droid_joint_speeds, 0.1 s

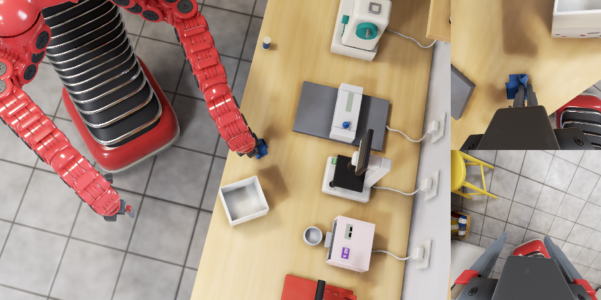R joints 59 32 -37 1 6 -32 46, 648 -204 42, 0 0 -100, -52 -85 0, 80. L joints 47 30 -29 1 -17 -32 7, 683 300 20, 1 29 -96, -5 -95 -29, 4. Torso joints 566. Camera 1081 -95 1657, -26 18 -95, 52 86 2

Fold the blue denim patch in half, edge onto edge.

[0.01, 0.00, 0.00, 0.00, 0.00, 0.00, 0.00, 0.00, -0.08, 0.06, -0.03, -0.05, -0.10, 0.00, 0.14, 0.93, 0.000]
